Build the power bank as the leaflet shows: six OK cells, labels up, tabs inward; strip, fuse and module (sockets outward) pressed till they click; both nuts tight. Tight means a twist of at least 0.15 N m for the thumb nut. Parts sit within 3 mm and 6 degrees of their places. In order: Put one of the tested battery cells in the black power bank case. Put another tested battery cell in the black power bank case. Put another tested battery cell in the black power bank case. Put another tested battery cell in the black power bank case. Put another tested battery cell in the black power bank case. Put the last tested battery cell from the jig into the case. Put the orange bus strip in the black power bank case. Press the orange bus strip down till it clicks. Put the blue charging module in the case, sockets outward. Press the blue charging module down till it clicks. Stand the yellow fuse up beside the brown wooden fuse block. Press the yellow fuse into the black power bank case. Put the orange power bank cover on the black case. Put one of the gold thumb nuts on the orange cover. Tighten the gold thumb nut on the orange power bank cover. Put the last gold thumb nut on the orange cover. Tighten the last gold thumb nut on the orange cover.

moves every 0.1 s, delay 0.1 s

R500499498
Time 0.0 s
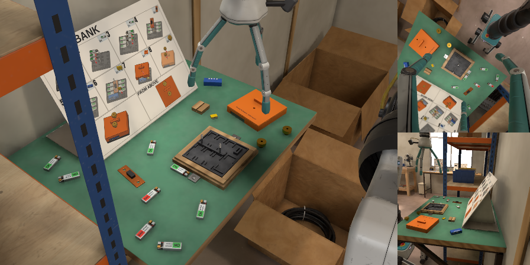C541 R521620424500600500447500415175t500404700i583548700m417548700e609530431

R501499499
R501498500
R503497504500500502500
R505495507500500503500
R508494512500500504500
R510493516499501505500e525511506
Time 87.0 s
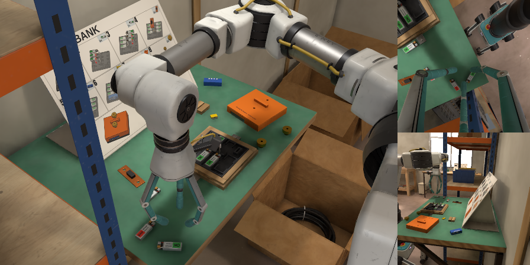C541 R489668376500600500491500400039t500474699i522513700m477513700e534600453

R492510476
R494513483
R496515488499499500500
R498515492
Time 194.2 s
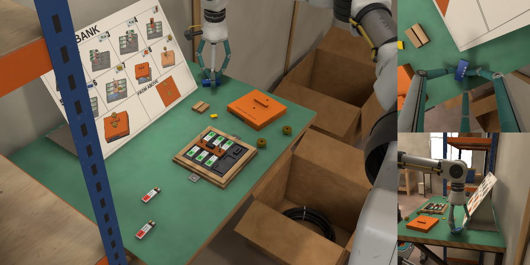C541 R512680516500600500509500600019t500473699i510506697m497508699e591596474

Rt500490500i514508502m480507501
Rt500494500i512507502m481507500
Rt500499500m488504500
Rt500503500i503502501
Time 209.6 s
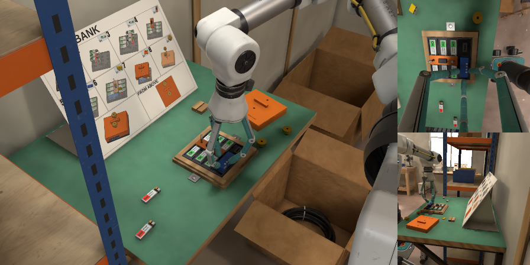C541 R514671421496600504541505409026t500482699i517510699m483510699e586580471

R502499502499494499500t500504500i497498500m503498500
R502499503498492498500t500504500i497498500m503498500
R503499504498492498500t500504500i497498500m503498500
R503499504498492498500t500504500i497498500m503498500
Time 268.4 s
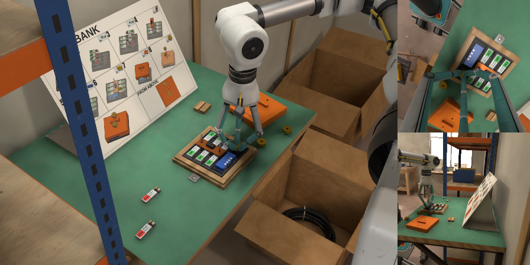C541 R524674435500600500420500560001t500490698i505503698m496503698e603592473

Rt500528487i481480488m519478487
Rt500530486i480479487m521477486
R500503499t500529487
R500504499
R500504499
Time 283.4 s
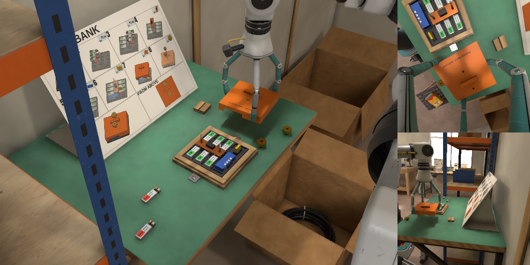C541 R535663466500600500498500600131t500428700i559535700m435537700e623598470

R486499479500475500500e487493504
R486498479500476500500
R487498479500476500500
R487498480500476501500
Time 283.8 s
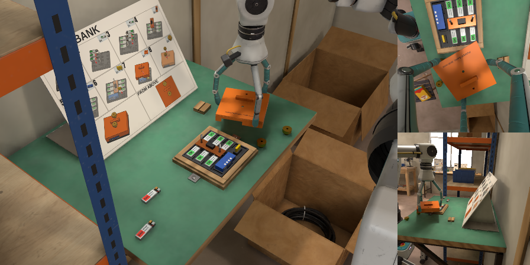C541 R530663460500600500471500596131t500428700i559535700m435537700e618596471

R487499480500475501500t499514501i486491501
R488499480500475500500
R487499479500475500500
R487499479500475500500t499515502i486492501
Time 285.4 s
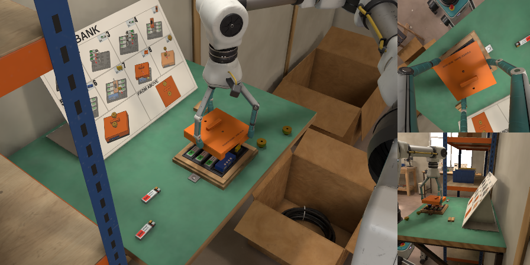C541 R514663437500600500403500523131t500428700i560535700m435537700e594591473

R497508493t498515501
R499510496t498515501
R500511497t498514501
R501509498t498514501
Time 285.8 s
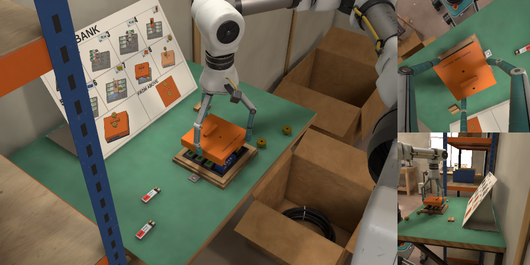C541 R512666435500600500401500513131t500428700i560535700m435537700e591592473

R500507498t498514501
R500505499t498515501m518485502
Rt498515501
Rt498514501
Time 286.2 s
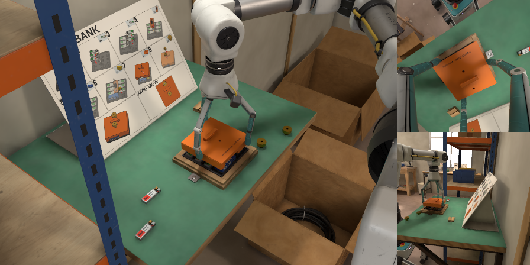C541 R512668435500600500401500513131t500428700i560535700m435537700e591593474

Rt498514501
Rt498515501m519484501
Rt498515501
Rt498514501
Rt498514501m518485501
Rt498514501
Rt498514501
R501499498500499500500t499514501
R500500498t499515501m518484501
Rt499515501
R500501499t499514501
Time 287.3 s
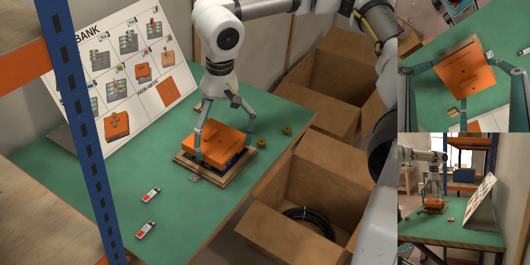C541 R512669435500600500401500512131t500428700i560535700m435537700e591593474

R500501499t499514501
Rt498514501
Rt498514501
R501500498t498514501i489493500
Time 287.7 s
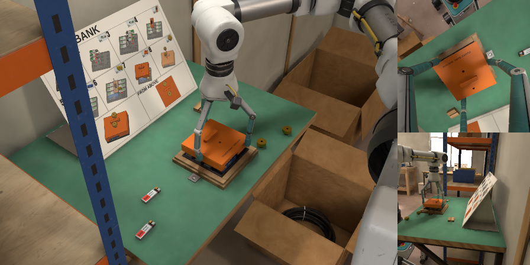C541 R512669435500600500401500512131t500428700i559535700m435537700e591594474

Rt498514501
Rt498515501
Rt498515502i489493501
R500498499t498514501
Rt498514501m518485502e503497500
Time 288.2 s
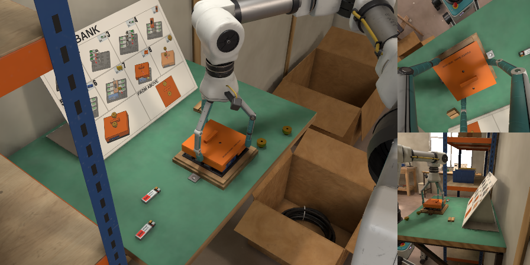C541 R512670435500600500401500512132t500427700i559535700m435537700e591594474

Rt498515501
Rt499515501
Rt499515501m519484501
Rt499515501
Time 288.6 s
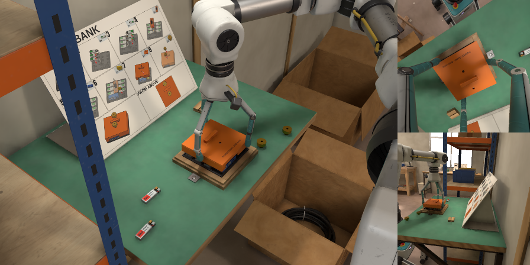C541 R512670435500600500401500512132t500428700i560535700m435537700e591593474

Rt499514502m518484502
R500499498t499514502
R500500498t499514501
Rt498516501m519484502
R500501498t498516501m519484501
R500501498t498514501m518485501
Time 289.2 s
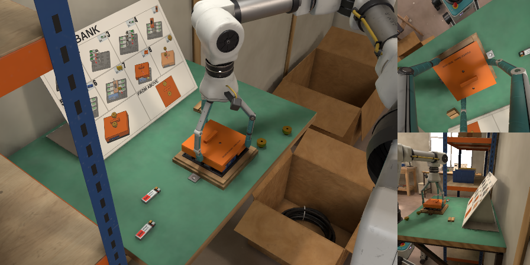C541 R512670435500600500401500512131t500427700i559535700m435537700e591593474

R500502498t498514501
R500502498t498514501
R500502498t498515501
Rt498515501
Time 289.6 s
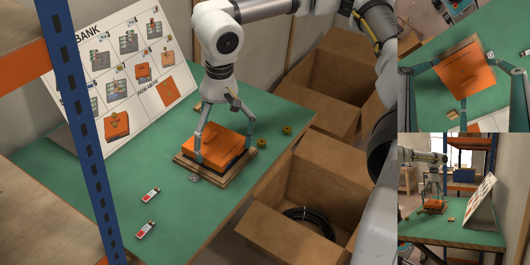C541 R512671434500600500401500512132t500427700i559535700m435537700e591593474

R501500499t498514501
Rt498514501
Rt498514501
Rt498515501
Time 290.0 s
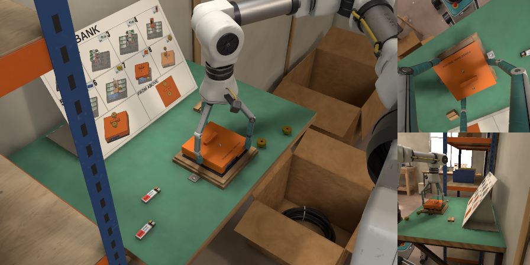C541 R512671435500600500401500512132t500427700i559535700m435537700e591593474

Rt498515501i490493501
Rt498514501
Rt498514501
Rt498514501
R500499498t499515501m518484501
Rt499515501
R500501499t499515501
R500501499t499515501
R500503499t499515501
R500503499t499515501
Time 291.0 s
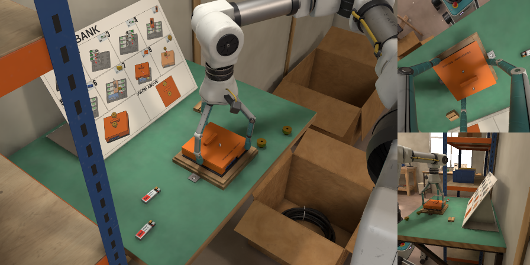C541 R512672435500600500401500512132t500427700i560535700m435537700e591594474

R500504498t499515501
R500503498500499500500t499515501
R501503498t499515501
R501502499t499515501
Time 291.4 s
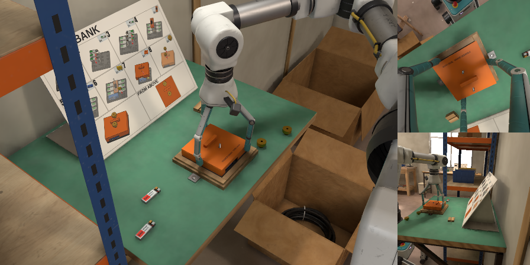C541 R512673434500600500401500512132t500427699i560535700m435537700e591594474

R501502499t499515502i490494501
Rt499514502
Rt499514502
Rt499515501
Rt499516501
Rt499515501
Rt499514501
Rt499514501
Rt499511501i492495501m513488502
Rt500504501i497498501m504496501
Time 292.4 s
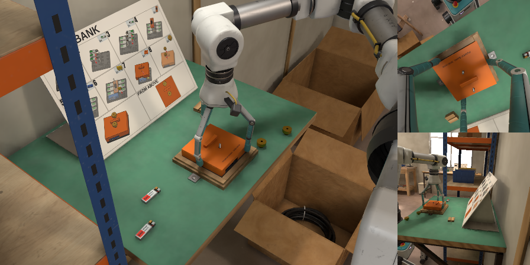C541 R512674434500600500401500511132t500427700i560535700m435537700e591594474

Rt500499500i501500500m499500500
Rt500499500i501501500m499501500
Rt500498500i502501500m499501500
Rt500498500i502501500m498501500
Rt500495500i506503500m496502500
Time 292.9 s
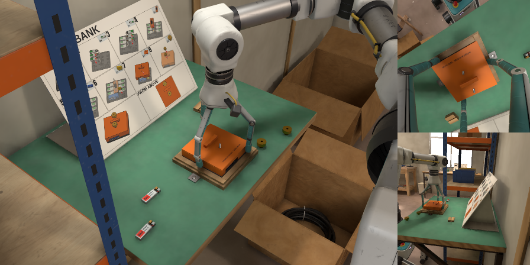C541 R512674435500600500401500511137t500425700i562536700m433539700e591595474

R500499498t500494500i509505500m494503500
Rt500495500m497502500
hold
Rm501500500
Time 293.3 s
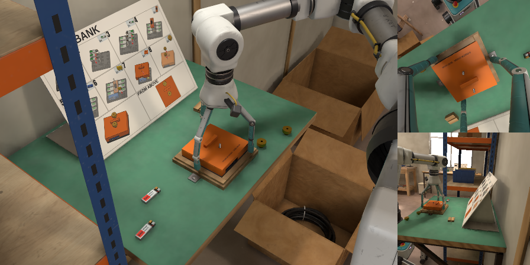C541 R512674434500600500401500511152t500418700i570541700m428541700e591595474

R500497499
R500494498
R500489499
R500485499
R500483499
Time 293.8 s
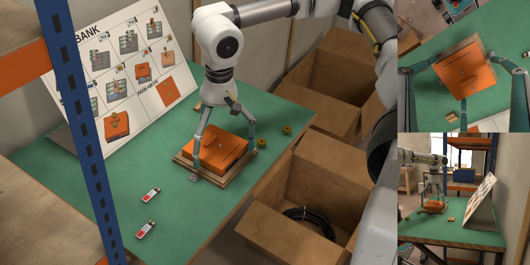C541 R512673434500600500401500511152t500418700i571541700m428541700e591594474

R500481499
R501482499
R501485499
R501490499
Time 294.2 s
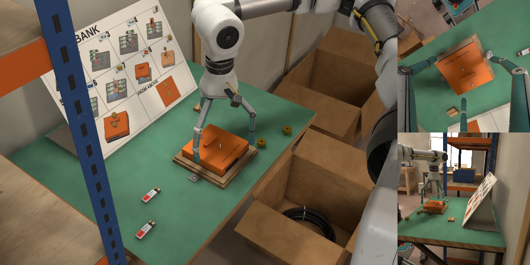C541 R512667435500600500401500511152t500418700i571541700m428541700e591593474

hold
R500497499
hold
hold
R502498499500501500500t500505500i496497500m504497500
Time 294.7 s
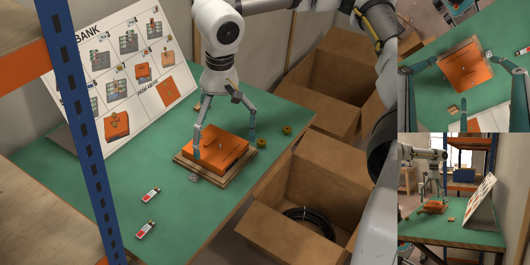C541 R512666435500600500401500511152t500418700i571541700m428541700e591592474

R503498500500503500500t500511500i491495500m509495500
R507496501500507500500t500512500i491494500m510494500
R510495502500510500500t500512500i491494500m510494500
R513495502500514500500t500512500i491494500m510494500
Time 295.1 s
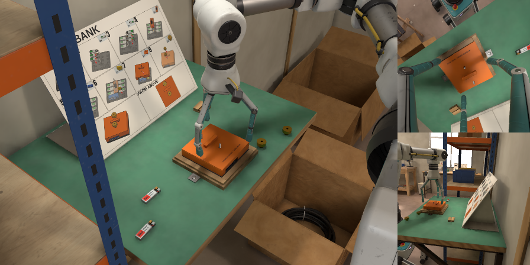C541 R513665435500600500401500515129t500430700i561535700m438536700e592592474

R514495503500516500500t500512500i490495500m510494500
R515495503501517500500t500512500i490495500m510494500
R516496504501518500500t500512500i490495500m510494500e523500500
R518497504500518500500t500512500i490494500m510494500e524501499
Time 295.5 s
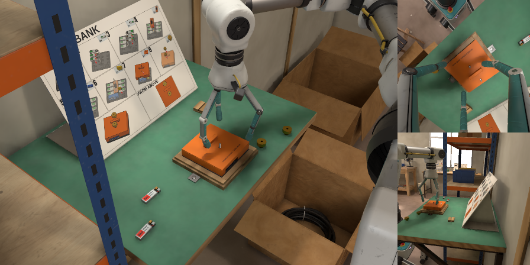C541 R517664437500600500405500532098t500447700i549528700m451528700e597592474

R519498504500519500500t500512500i490494500m510494500e525502499
R519499504500519500500t500512500i490494500m511494500
R518499504500519500500t500512500i490494500m511494500
R518499504500518500500t500512500i489494500m511494500
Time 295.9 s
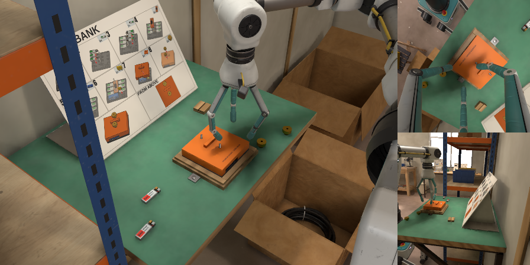C541 R523664438500600500412500548071t500461700i538522700m463521700e604593473

R518499503500518500500t500505500i489494500m511494500
R518499504500518500500t500505500i491495500m505497500
R518499504500519499500t500504500m505497500
R518499505500519499500t500504499i497498499m504498499
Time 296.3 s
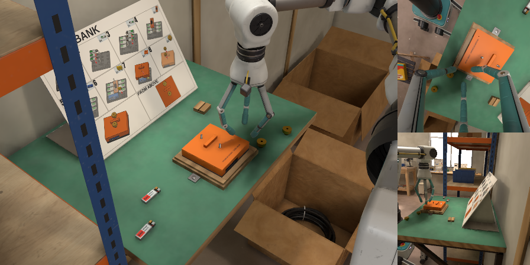C541 R528664440499600500424500565044t500471700i524514700m476514700e610594473

R518499505500519499500t500508498i491495497m510494497
R518499505500519500500t500501500i500499500m501500500
R518499504501518500500t500498501i502501501
R518500504501518500500
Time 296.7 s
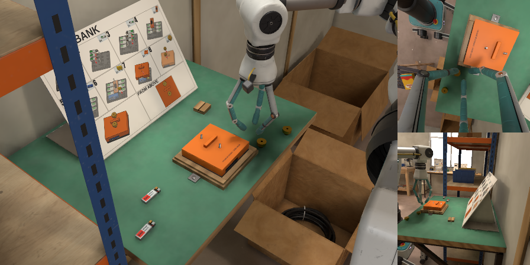C541 R534664442500600500439500579028t500479698i517510698m483510698e617596472

R517500504500518500500
R514502503500516500500m499500500
R511504501500512500500
R508506500
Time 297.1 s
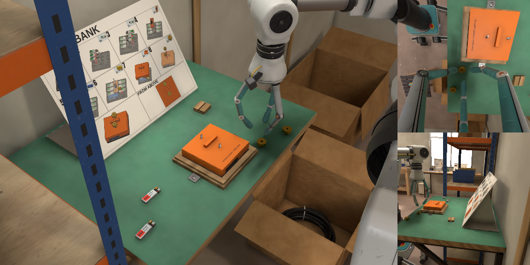C541 R540665443500600500457500590036t500475699i521512699m479512699e623598470

R505507499500504500500
R503509499
R501510499
R500510499e503500499
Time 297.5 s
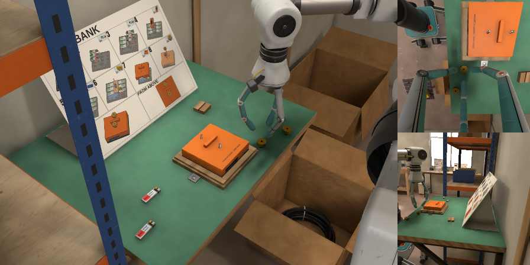C541 R541667444500600500461500592037t500475699i521512699m479512699e626600469

R500510499
R500509499
R501510498
R500509499
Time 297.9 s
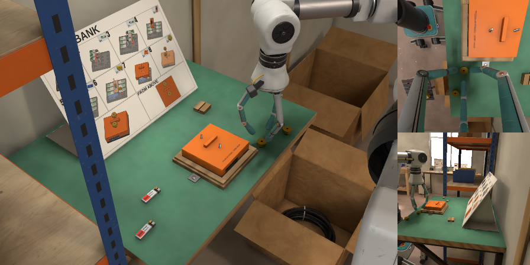C541 R541670444500600500461500592037t500475699i521512699m479512699e626599469

R500508499
R500505499
R500503499
hold
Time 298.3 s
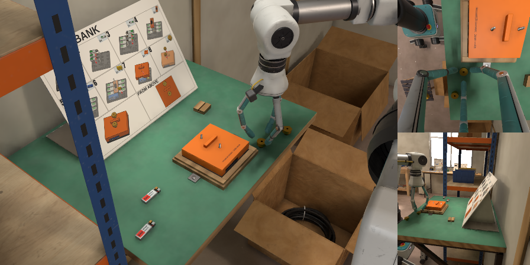C541 R541673444500600500461500592037t500475699i521512699m479512699e626600469

hold
hold
R500500498
R500501498
R501503498
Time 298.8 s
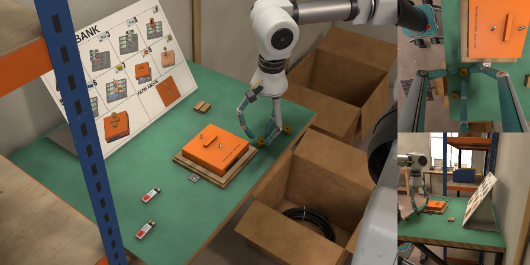C541 R541674444500600500461500592037t500475699i521512699m479512699e626600469

R501505498
R501507498
R500508499
R500508499
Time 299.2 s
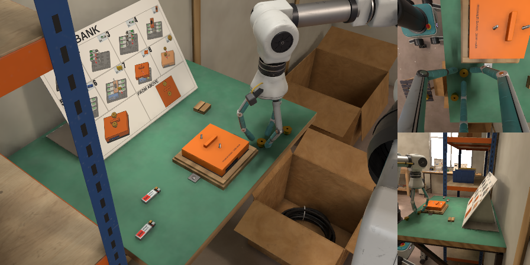C541 R541676444500600500461500592037t500475699i521512699m479512699e626601469

R500508499
R500506498
hold
hold
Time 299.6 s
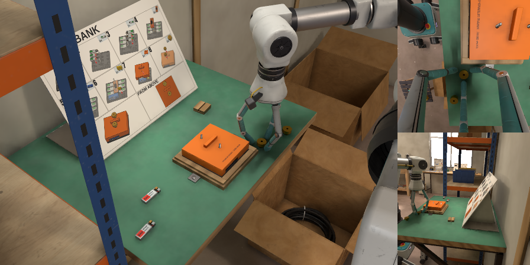C541 R541679444500600500461500592037t500475699i521512699m479512699e626601469

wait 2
R500499499t500506500i495497500m504497500
Rt500511500i490494500m509495500
Rt500512500i490494500m510494500
Rt500503499i496498499m504498499
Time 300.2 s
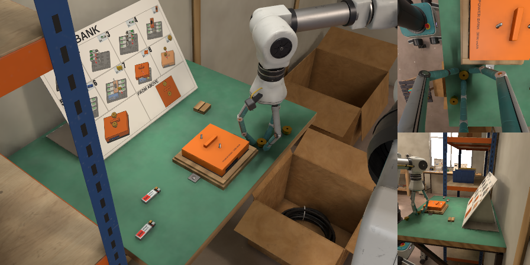C541 R541679444500600500461500592025t500482700i516509700m483510699e626601469

Rt500505497i492496496m507496497
Rt500508496i488493494m511494495
hold
Ri489493496
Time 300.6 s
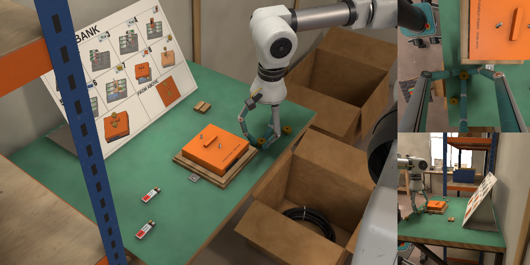C541 R541679444500600500461500592020t500485699i514508699m485508699e626601469

Rm511495496
Rt500508498
Rm512495496
Ri488492495
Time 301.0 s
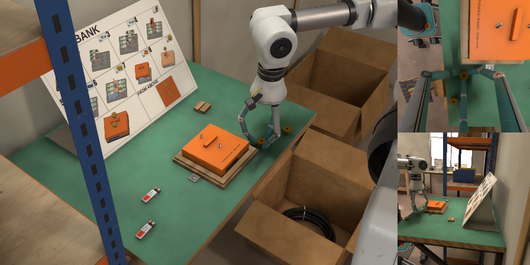C541 R541679444500600500461500592019t500485699i514508699m486508699e626601469

hold
hold
R500497498
R500495498
R500493499
